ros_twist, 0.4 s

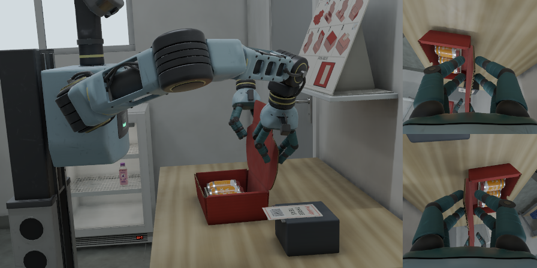R 482 -124 175, -9 35 -93, -99 2 10, 15, tips 19 -16 131, 19 16 131, -19 16 131, -19 -16 131. L 465 154 174, -4 -36 -93, 98 15 -10, 16, tips 19 16 131, 19 -16 131, -19 -16 131, -19 17 131. Base. Camera 263 -1207 433, 5 98 -18, 100 -6 -5

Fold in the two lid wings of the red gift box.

right_twist: {linear: {x: -0.034, y: 0.008, z: 0.003}, angular: {x: -0.15, y: -0.02, z: -1.30}}
right_gripper: {position: 0.000}
right_thumb: {thumb_x: 0.000, thumb_y: 0.086, thumb_z: -0.043}
right_index: {index_x: 0.000, index_y: -0.107, index_z: -0.070}
right_middle: {middle_x: 0.000, middle_y: -0.113, middle_z: -0.073}
right_ring: {ring_x: 0.000, ring_y: 0.110, ring_z: -0.071}
left_twist: {linear: {x: -0.034, y: -0.012, z: 0.006}, angular: {x: 0.14, y: 0.02, z: 1.30}}
left_gripper: {position: 0.000}
left_thumb: {thumb_x: 0.000, thumb_y: -0.060, thumb_z: -0.025}
left_index: {index_x: 0.000, index_y: 0.092, index_z: -0.045}
left_middle: {middle_x: 0.000, middle_y: 0.091, middle_z: -0.045}
left_ring: {ring_x: 0.000, ring_y: -0.089, ring_z: -0.042}
cmd_vel: {linear: {x: 0.000, y: 0.000}, angular: {z: 0.000}}
